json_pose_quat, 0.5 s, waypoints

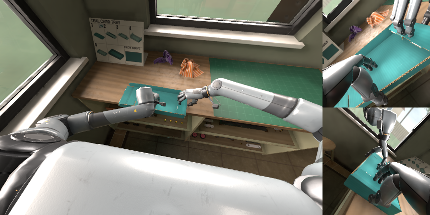R 493 -72 853, 1 23 -97, 3 97 23, 42, tips 17 18 123, 26 75 125, 6 78 125, -15 75 121. L 456 114 826, -15 0 -99, -99 3 15, 86, tips 17 2 124, 28 -100 125, 6 -101 123, -17 -95 121. Base. Head 10 60. Camera 113 11 1424, 49 9 -87, 17 -98 0
{"right": {"position": [0.493, -0.072, 0.853], "rotation": [0.004, 0.016, 0.993, 0.114], "gripper": 0.042, "thumb": [0.017, 0.018, 0.123], "index": [0.026, 0.075, 0.125], "middle": [0.006, 0.078, 0.125], "ring": [-0.015, 0.075, 0.121]}, "left": {"position": [0.456, 0.114, 0.826], "rotation": [0.055, 0.693, -0.716, -0.055], "gripper": 0.086, "thumb": [0.017, 0.002, 0.124], "index": [0.028, -0.100, 0.125], "middle": [0.006, -0.101, 0.123], "ring": [-0.017, -0.095, 0.121]}, "base": [0.000, 0.000, 0.000], "head": [0.175, 1.048]}

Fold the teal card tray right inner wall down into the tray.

{"right": {"position": [0.494, -0.080, 0.849], "rotation": [0.001, 0.016, 0.992, 0.124], "gripper": 0.040, "thumb": [0.016, 0.018, 0.123], "middle": [0.006, 0.074, 0.124]}, "left": {"position": [0.454, 0.115, 0.817], "rotation": [0.070, 0.691, -0.716, -0.070], "gripper": 0.085, "thumb": [0.017, 0.000, 0.124], "index": [0.028, -0.099, 0.125], "middle": [0.006, -0.101, 0.125], "ring": [-0.017, -0.096, 0.121]}, "base": [0.000, 0.000, -0.001], "head": [0.172, 1.046]}
